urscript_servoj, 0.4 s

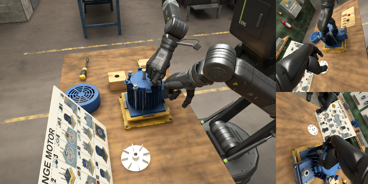R joints 90 9 -95 87 59 -59 41, 509 105 189, 9 -9 -99, 71 70 0, 10, tips 18 29 106, 18 65 108, 6 44 74, -10 41 66, -21 39 60. L joints 50 50 -25 96 82 -88 -27, 494 283 243, 0 0 -100, -57 82 0, 22, tips 15 -21 124, 15 -72 125, 6 -44 74, -10 -40 66, -21 -39 59. Torso joints 305. Base. Camera 720 756 702, -15 -76 -64, -98 20 -1
servoj([1.5745, 0.1574, -1.6567, 1.5227, 1.0365, -1.0256, 0.7104]) # right
rq_move(228) # right
set_thumb([0.018, 0.029, 0.106]) # right
set_index([0.018, 0.065, 0.108]) # right
set_middle([0.006, 0.044, 0.074]) # right
set_ring([-0.010, 0.041, 0.066]) # right
set_little([-0.021, 0.039, 0.060]) # right
servoj([0.8800, 0.8671, -0.4378, 1.6730, 1.4324, -1.5280, -0.4674]) # left
rq_move(196) # left
set_thumb([0.015, -0.021, 0.124]) # left
set_index([0.015, -0.072, 0.125]) # left
set_middle([0.006, -0.044, 0.074]) # left
set_ring([-0.010, -0.040, 0.066]) # left
set_little([-0.021, -0.039, 0.059]) # left
set_torso([0.305])
set_base([0.000, 0.000, 0.0000])

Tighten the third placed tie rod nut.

servoj([1.5578, 0.1499, -1.6644, 1.5245, 0.9955, -1.0397, 0.7683]) # right
set_index([0.018, 0.064, 0.108]) # right
set_ring([-0.010, 0.040, 0.066]) # right
set_little([-0.021, 0.039, 0.059]) # right
rq_move(197) # left
set_index([0.015, -0.073, 0.125]) # left
set_middle([0.006, -0.044, 0.075]) # left
set_base([0.000, 0.000, 0.0004])
